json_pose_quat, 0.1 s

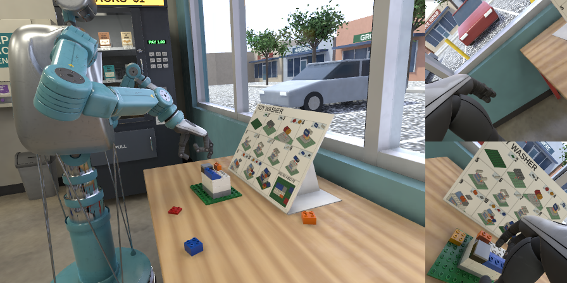R 356 -387 130, 2 2 -100, 95 -31 1, 37, tips 16 12 114, 15 86 122, 6 44 74. L 396 104 242, 0 0 -100, -100 0 0, 96, tips 15 12 123, 21 -106 124, 4 -106 125. Base. Camera 24 -1159 385, 44 87 -24, 88 -47 -7
{"right": {"position": [0.356, -0.387, 0.130], "rotation": [0.003, -0.809, -0.588, -0.015], "gripper": 0.037, "thumb": [0.016, 0.012, 0.114], "index": [0.015, 0.086, 0.122], "middle": [0.006, 0.044, 0.074]}, "left": {"position": [0.396, 0.104, 0.242], "rotation": [0.001, 0.707, -0.707, 0.000], "gripper": 0.096, "thumb": [0.015, 0.012, 0.123], "index": [0.021, -0.106, 0.124], "middle": [0.004, -0.106, 0.125]}, "base": [0.000, 0.000, 0.000]}

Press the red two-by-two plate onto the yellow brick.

{"right": {"position": [0.313, -0.412, 0.130], "rotation": [0.000, -0.848, -0.530, -0.012], "gripper": 0.031, "thumb": [0.015, 0.015, 0.107], "index": [0.016, 0.076, 0.107]}, "left": {"position": [0.396, 0.104, 0.243], "rotation": [0.000, 0.707, -0.707, 0.000]}}
